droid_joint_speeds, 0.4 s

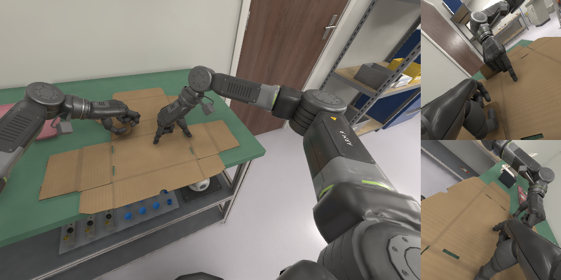R joints 94 48 -85 86 112 -64 -48, 548 -182 12, 1 -1 -100, 18 98 -1, 72, tips 16 -12 123, 15 106 124, 6 44 74, -10 40 66, -22 39 59. L joints 85 3 -61 37 110 -68 -69, 643 -68 21, 1 -33 -94, -3 94 -33, 7, tips 17 -32 105, 18 -64 106, 6 -44 67, -9 -41 60, -21 -40 54. Torso joints 180. Base. Head -32 38. Camera 149 -47 442, 56 -41 -72, -52 -85 9

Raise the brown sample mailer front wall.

[0.00, 0.00, 0.00, 0.00, 0.00, 0.00, 0.00, 0.26, -0.001, 0.002, 0.002, 0.000, 0.000, 0.000, 0.000, 0.000, 0.000, 0.000, 0.000, 0.000, 0.000, 0.000, 0.000, -0.03, -0.02, 0.01, -0.03, -0.01, 0.01, -0.04, 0.99, 0.001, -0.018, -0.004, 0.003, 0.017, -0.004, 0.000, 0.000, 0.003, 0.000, 0.000, 0.000, -0.001, -0.002, 0.002, 0.000, 0.000, 0.000, 0.000, 0.00, 0.00]
